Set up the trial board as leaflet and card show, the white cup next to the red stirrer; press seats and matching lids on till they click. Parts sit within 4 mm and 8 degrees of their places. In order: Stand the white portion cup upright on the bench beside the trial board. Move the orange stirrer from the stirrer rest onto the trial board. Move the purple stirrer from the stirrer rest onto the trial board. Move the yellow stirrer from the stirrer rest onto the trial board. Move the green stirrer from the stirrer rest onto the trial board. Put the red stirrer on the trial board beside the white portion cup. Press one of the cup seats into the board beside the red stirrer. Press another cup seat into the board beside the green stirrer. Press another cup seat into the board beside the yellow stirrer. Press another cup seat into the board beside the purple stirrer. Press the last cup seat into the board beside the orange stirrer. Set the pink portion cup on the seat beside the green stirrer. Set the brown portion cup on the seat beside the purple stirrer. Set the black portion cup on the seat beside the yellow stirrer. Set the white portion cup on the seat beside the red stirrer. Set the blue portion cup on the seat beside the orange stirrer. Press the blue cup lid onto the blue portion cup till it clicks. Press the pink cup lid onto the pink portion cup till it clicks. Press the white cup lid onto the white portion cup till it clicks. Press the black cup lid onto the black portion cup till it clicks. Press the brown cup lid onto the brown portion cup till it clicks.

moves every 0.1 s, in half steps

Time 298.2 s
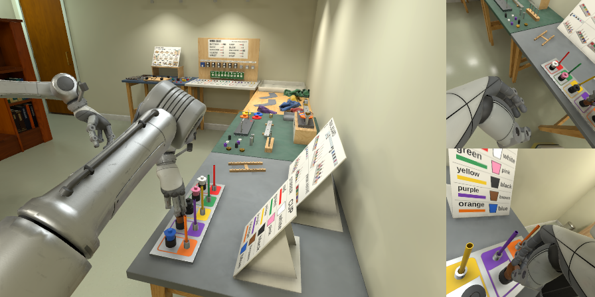C522 R464617415503600502532500405004t517539634i527560636m507558635r489547561e473526366 L391581460527572436456450425026t515470634i525428635m507428635r489457571e292528427

hold
hold
hold
R502504498500502502500
R502510498500504504500
R502508498
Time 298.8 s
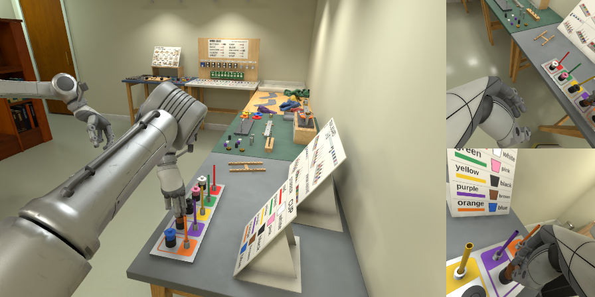C522 R465618415502600501530501405004t517539634i527560636m507558635r489547561e474527366 L391581460527572436456450425026t515470634i525428635m507428635r489457571e292528427

hold
hold
Rt500508497i497492497m500500499
Rt500506498i498494498
Rt500502499i500498499m500500501
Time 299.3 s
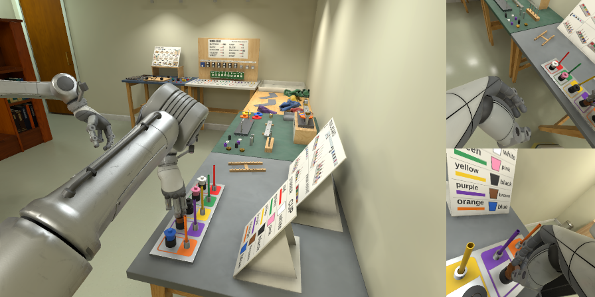C522 R465618415502600501530501405004t517539634i526560636m507557635r489547561e474527366 L391581460527572436456450425026t515470634i525428635m507428635r489457571e292528427

Rt500499500i501500500m500500501
Ri500501500m500501500
Rt500499500i500501500m500502500
Ri500502500m500503500
Rt500497500i500504500m500505501
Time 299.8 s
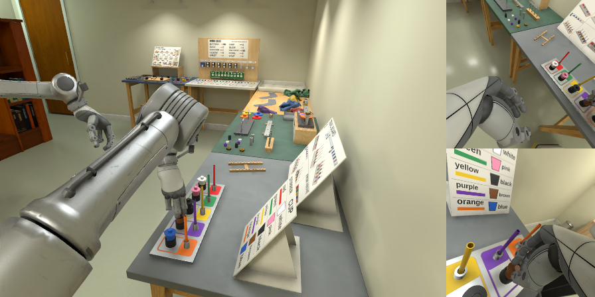C522 R465618415502600501530501405007t516537634i527561636m507559635r489547561e474527366 L391581460527572436456450425026t515470634i525428635m507428635r489457571e292528427

Rt499494500i500509500m500511501r500499503
Rt499492500i500513499m500516500r500499506
Ri499512499m500515500r500499506
Rt500497500i499504500m500507500r500499505
Rt500501500i499498501m500499500r500498504
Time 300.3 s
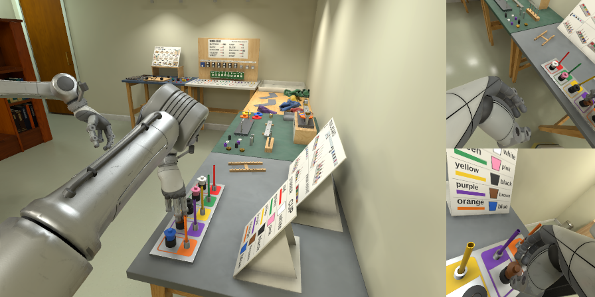C522 R465618415502600501530501405030t515529634i526575635m507576635r489545567e474527366 L391581460527572436456450425026t515470634i525428635m507428635r489457571e292528427

R500492494t500501500m500496500r500498503
R499470488500498500500r500499502
R497442478500496500500m500498500
R490418460500492500500r500500501e503426470
R484402445500488500500e502410460
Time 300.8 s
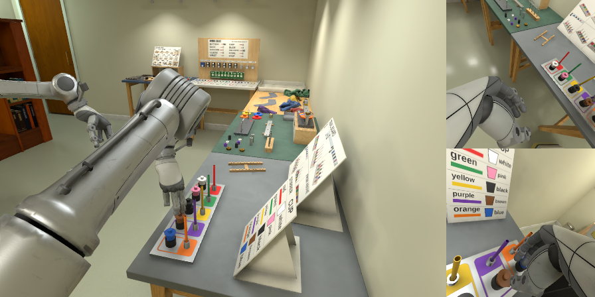C522 R464608411502600502533501406026t515530634i525572636m507572635r489543571e475518362 L391581460527572436456450425026t515470634i525428635m507428635r489457571e292528427

R481398435498488500500e504408452
R483398433498486502500e506416448
R489406428496484502500e507422444
R491418422496482502500e507430442
R484440409496480500500
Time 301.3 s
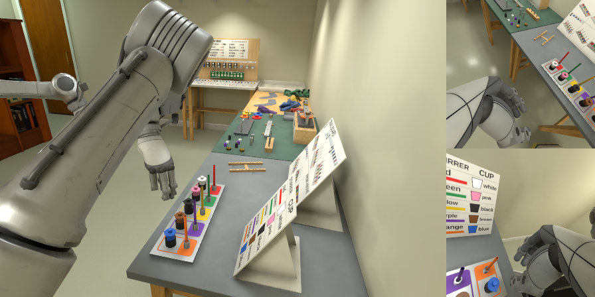C522 R460585394501600502545501411026t515530634i525572636m507572635r489543571e477494347 L391581460527572436456450425026t515470634i525428635m507428635r489457571e292528427

R477466397496478500500
R475490389496480500500
R473506387496484500500e510468458
R475516389496490500500e506476466
R475520395e507482474
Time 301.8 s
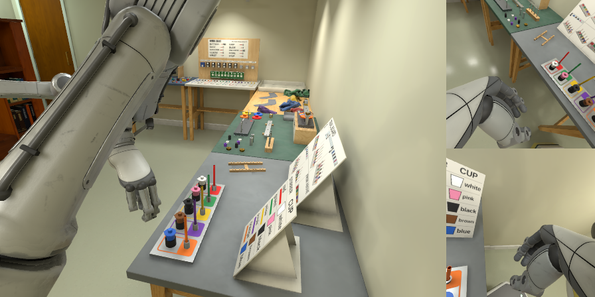C522 R454582367501600501559500419026t515530634i525572636m507572635r489543571e480483334 L391581460527572436456450425026t515470634i525428635m507428635r489457571e292528427

R478518413498498502500e505490484
R483514437
R492506466
R497502486
hold
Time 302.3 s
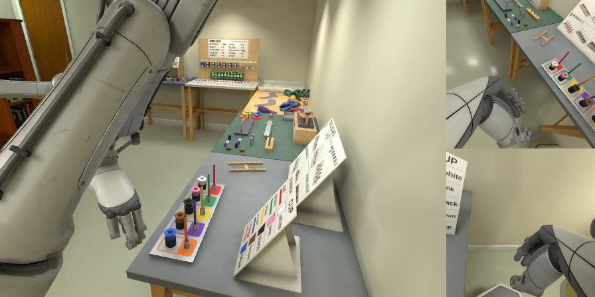C522 R450585354500600500560500420026t515530634i525572636m507572635r489543571e481481330 L391581460527572436456450425026t515470634i525428635m507428635r489457571e292528427

R500500498498500500500
hold
hold
hold
hold
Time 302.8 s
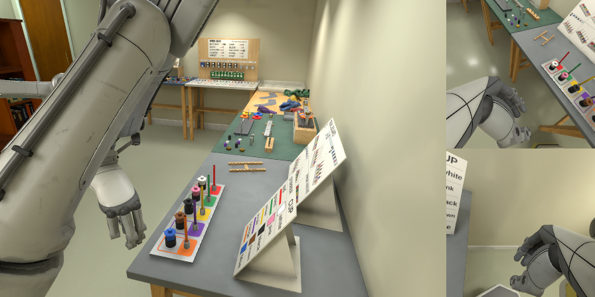C522 R450585354500600499560499420026t515530634i525572636m507572635r489543571e481481331 L391581460527572436456450425026t515470634i525428635m507428635r489457571e292528427

hold
hold
hold
hold
hold
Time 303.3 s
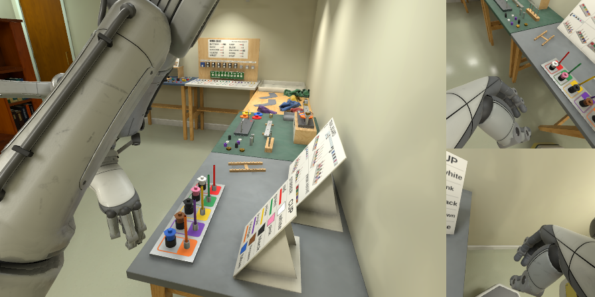C522 R450585354500600499560499420026t515530634i525572636m507572635r489543571e481481331 L391581460527572436456450425026t515470634i525428635m507428635r489457571e292528427

done
